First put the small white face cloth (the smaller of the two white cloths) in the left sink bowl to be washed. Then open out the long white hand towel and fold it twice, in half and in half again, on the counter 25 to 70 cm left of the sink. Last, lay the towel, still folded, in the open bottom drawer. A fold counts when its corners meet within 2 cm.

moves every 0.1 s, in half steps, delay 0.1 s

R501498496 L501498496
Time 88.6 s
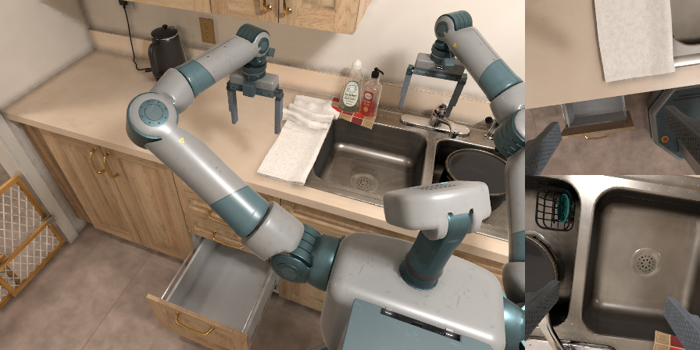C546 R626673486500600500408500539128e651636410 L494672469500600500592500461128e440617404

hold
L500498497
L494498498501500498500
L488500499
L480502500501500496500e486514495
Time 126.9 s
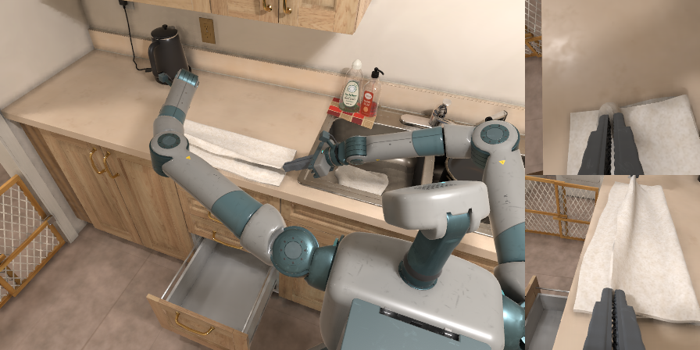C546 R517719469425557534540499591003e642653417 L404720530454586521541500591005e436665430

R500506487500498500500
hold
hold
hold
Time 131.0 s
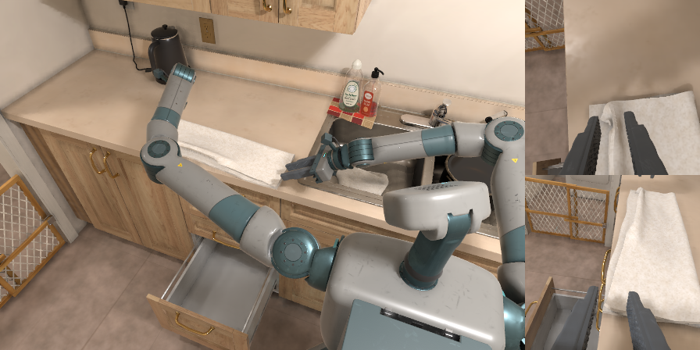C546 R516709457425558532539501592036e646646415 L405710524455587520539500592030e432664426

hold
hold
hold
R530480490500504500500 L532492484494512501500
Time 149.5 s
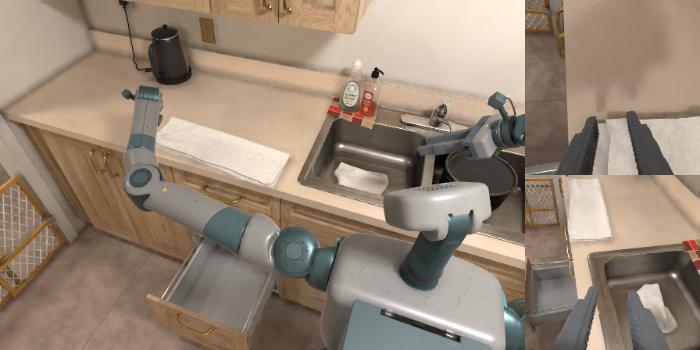C546 R603658427444564552568500573036e713622346 L390719522470586541533469589036e422675411

L501526498
L503522500
L504512505
L507506510
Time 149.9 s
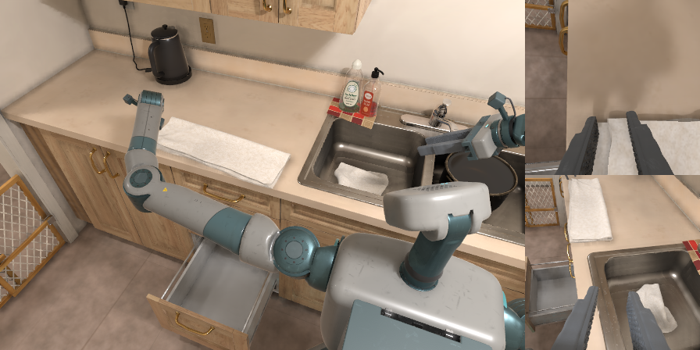C546 R603658427444564552568500573036e713622346 L390724523470586541531468590036e422676411

L508498516
L509496517
L509496517
L509496514
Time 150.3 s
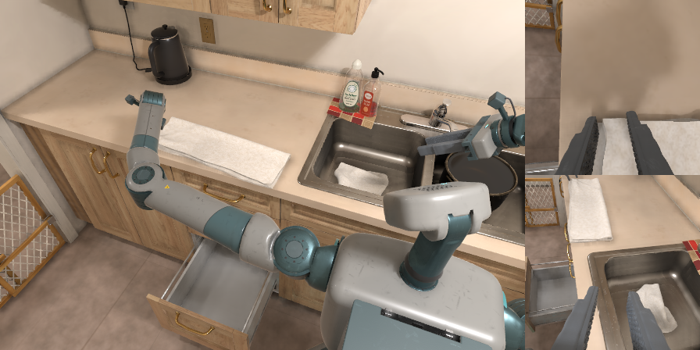C546 R603658427444564552568500573036e713622346 L391725526470586541531468590036e424675414

hold
L506496505
hold
hold
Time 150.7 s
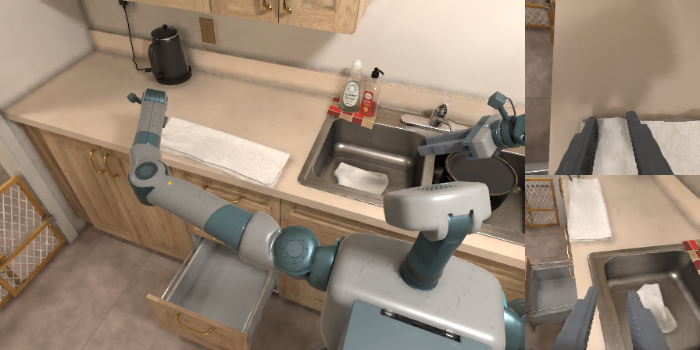C546 R603658427444564552568500573036e713622346 L392725527470586541531469590036e424674416

hold
L500496497500500500465
L500498497
hold
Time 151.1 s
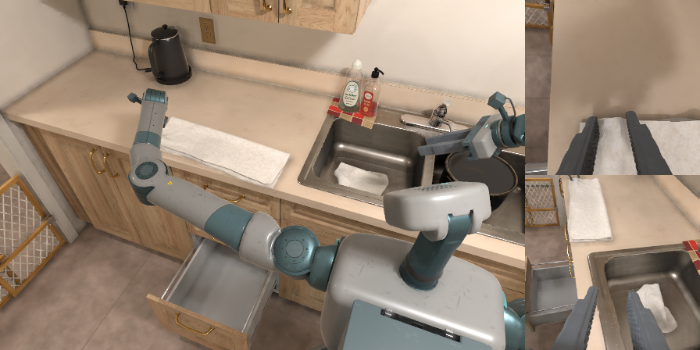C546 R603658427444564552568500573036e713622346 L392725527470586541531469590004e425674416

L502500497
hold
hold
hold
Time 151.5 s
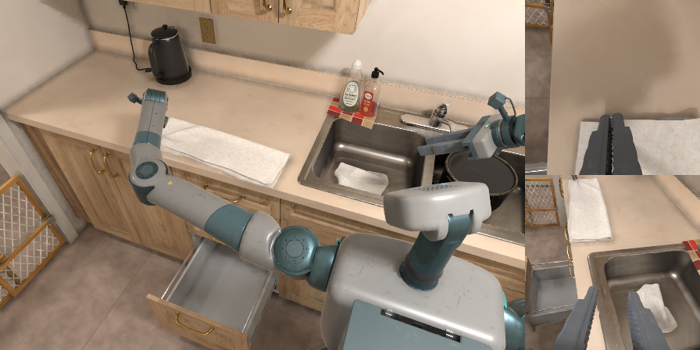C546 R603658427444564552568500573036e713622346 L392725527470586541531469590003e425674416

L502484497
L505468496
L509448494
L513434493
L517424491
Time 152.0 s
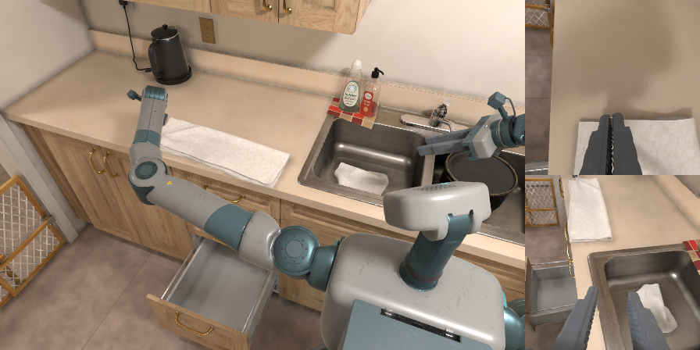C546 R603658427444564552568500573036e713622346 L393719527470586541531468590003e425673416

L517424491
L513442493
hold
hold
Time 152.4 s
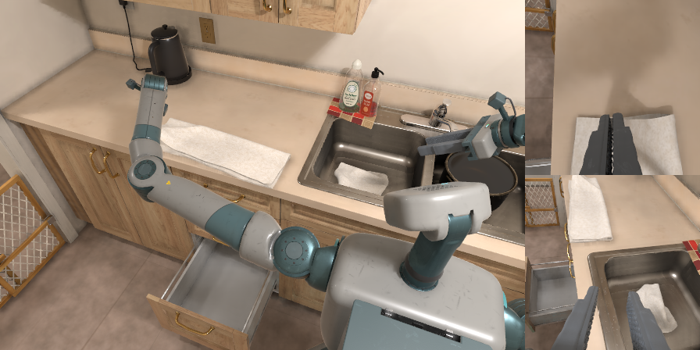C546 R603658427444564552568500573036e713622346 L395710526470586541531469590003e425672416

L502494497
hold
L502496497
hold
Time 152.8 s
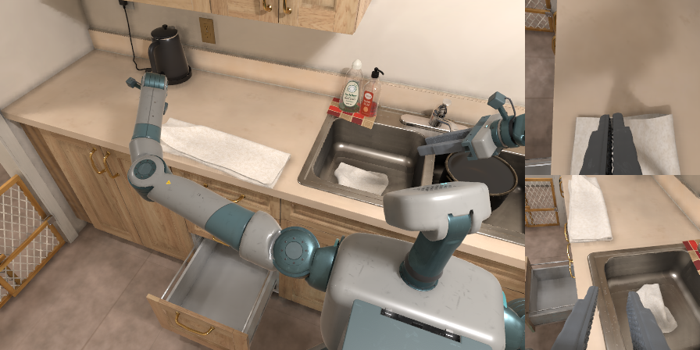C546 R603658427444564552568500573036e713622346 L396709526470586541531469590003e425672416

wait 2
L496512495489500504500
L492526491480500510500
L489538489469498514500
L489542489468498516500
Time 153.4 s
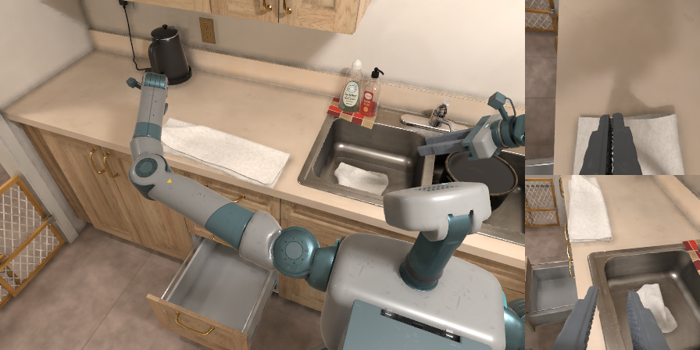C546 R603658427444564552568500573036e713622346 L395712526468588535532475591003e428670420

L487544490469498514500
L487544490470500513500
L488540493476500512500
L492532494481500508500
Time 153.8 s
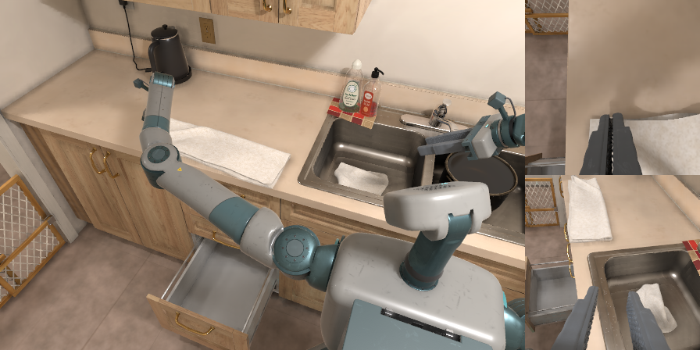C546 R603658427444564552568500573036e713622346 L393720525461590520532493594003e434669428

L495520494488500506500
hold
hold
hold
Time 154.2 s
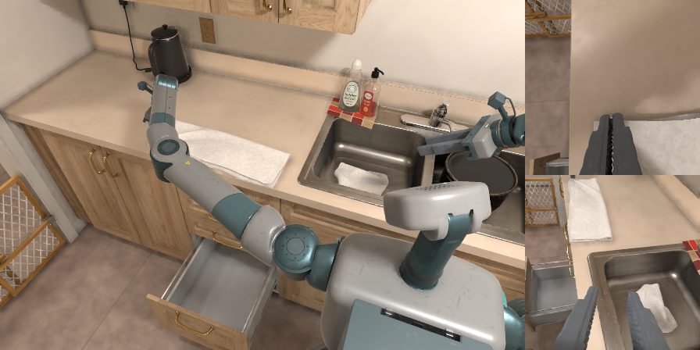C546 R603658427444564552568500573036e713622346 L391723524458590514532500595003e436669431

hold
hold
L501494496500500500529
L501490496
L500484493
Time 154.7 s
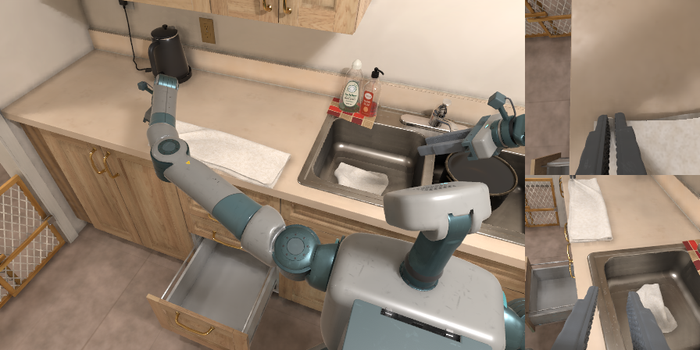C546 R603658427444564552568500573036e713622346 L391723524458590514532501595032e436669431

L502478494500502500500
L508470493500506500500e498484499
L515460494498512499500
L526444492498520496500
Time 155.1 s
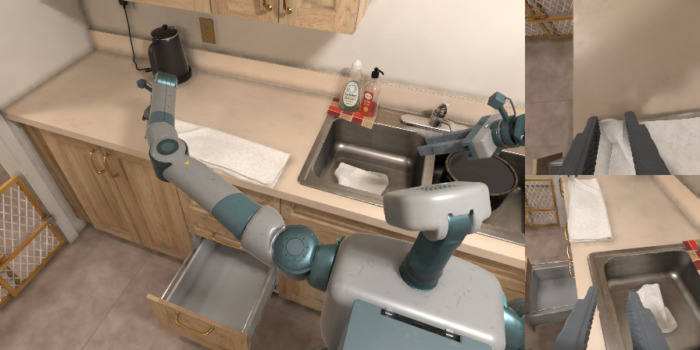C546 R603658427444564552568500573036e713622346 L392719524459590515535501594032e436667430

L533432490498524496500
L533434490498524496500
L526446489498520496500
L516466492
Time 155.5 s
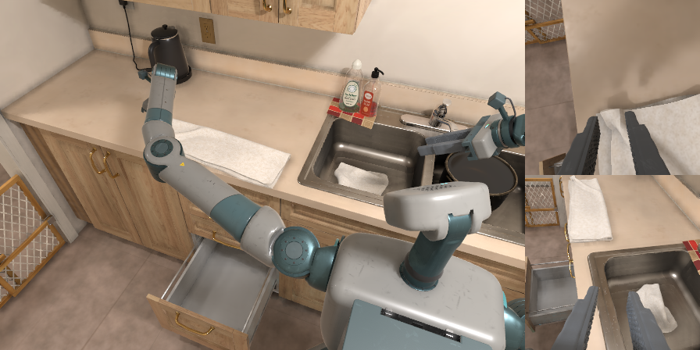C546 R603658427444564552568500573036e713622346 L397710523463591519546501589032e433665427

hold
L505490496500502500500
L502494497
hold
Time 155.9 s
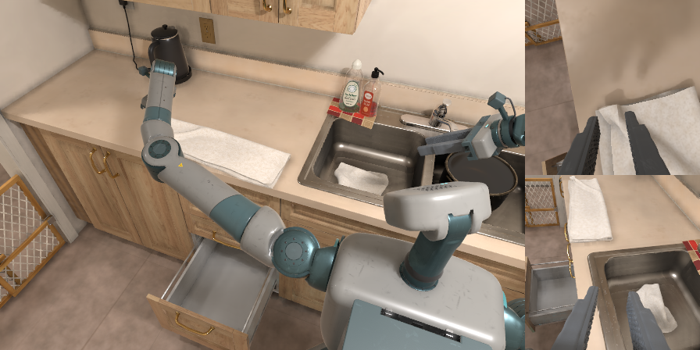C546 R603658427444564552568500573036e713622346 L398708522464591519549501587032e433664427

hold
L538494486494514501503
L576492473487526500500
L609490463483538499495
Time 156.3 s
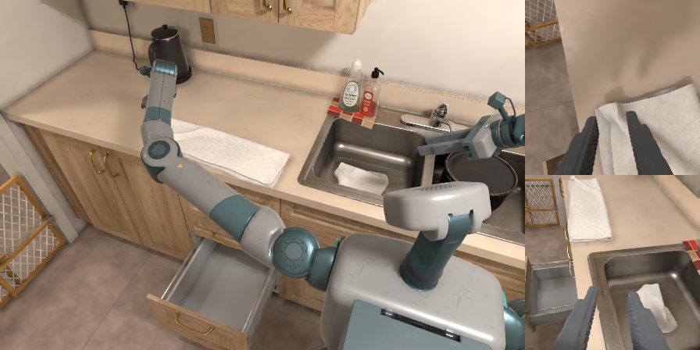C546 R603658427444564552568500573036e713622346 L402708521465592519553503585035e432665425

L620488458481542498500
L622488455480544497500
L625490455478544499500
L625490455478544499500e502492501
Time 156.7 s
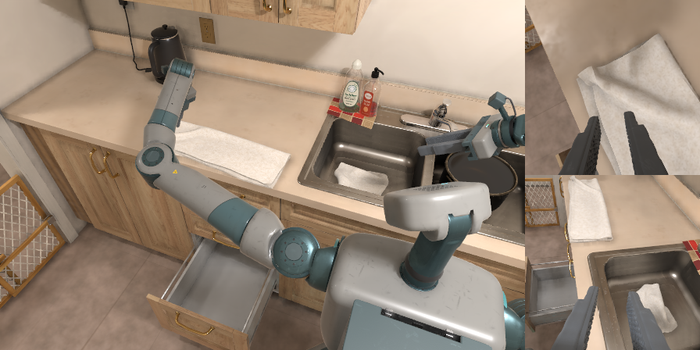C546 R603658427444564552568500573036e713622346 L420706515469594517571510570030e429667422

L625492455478544499500e505488504
L625492452480544497500
L626494450480544497500
L627496449480544497500
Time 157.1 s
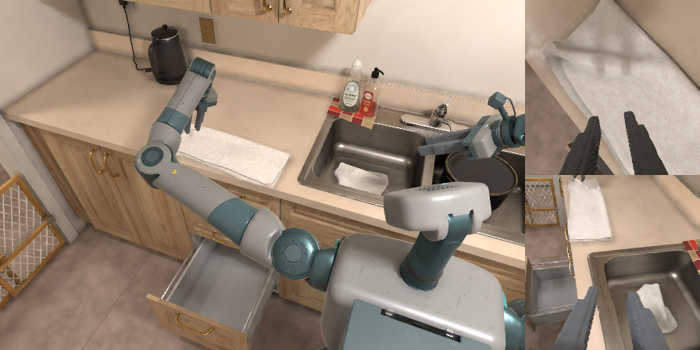C546 R603658427444564552568500573036e713622346 L440705509473595514585517550030e430666422

L627500449480544497500
L628504447481544495500
L628508444482546494500
L631512441484546491500e513488515
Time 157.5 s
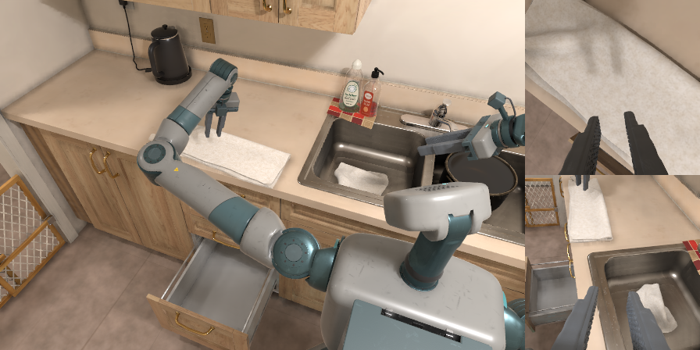C546 R603658427444564552568500573036e713622346 L459706501477597511595519526030e431665424

L632514440486546492500e513488515
L632516440487546490500e517484518
L633518438487546490500
L631520437487546490500
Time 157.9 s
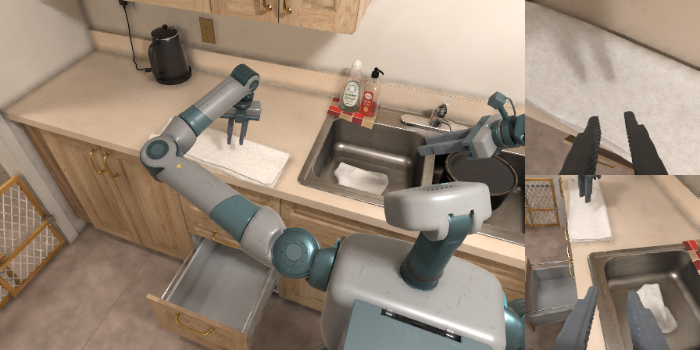C546 R603658427444564552568500573036e713622346 L479709493483598509599517501030e433663427

L633520435486546489500
L633520435486546489500
L629520437486546492500e540482540
L614518443488540493500e539480538
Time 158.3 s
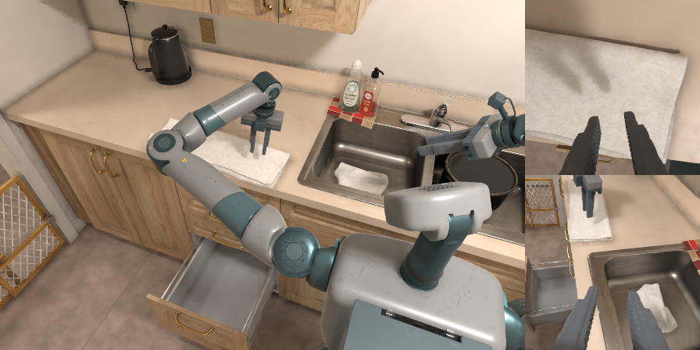C546 R603658427444564552568500573036e713622346 L499712483490599506596511476030e438661432

L594514453490534493500e536482532
L563510467
hold
L514500491
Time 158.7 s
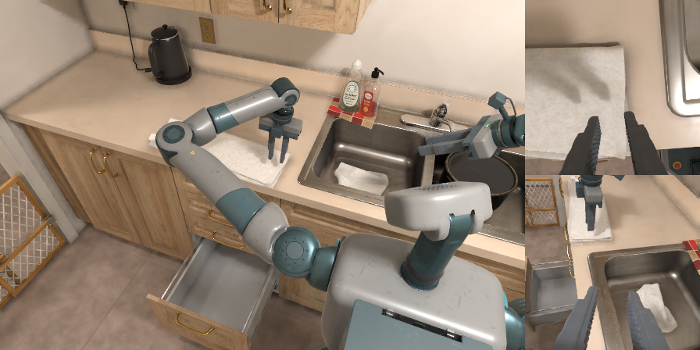C546 R603658427444564552568500573036e713622346 L511714478493600503592508462030e442659435

L506498495498502499500
L502498497
hold
hold
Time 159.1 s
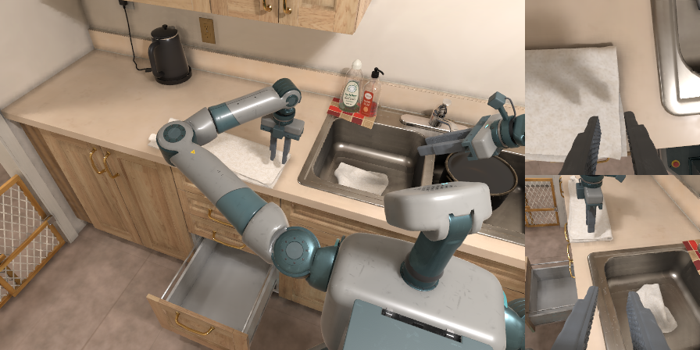C546 R603658427444564552568500573036e713622346 L512714477493600502592507461030e442659436

hold
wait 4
L496514505498500496500
L491532511498500493500
L488552516496500489500
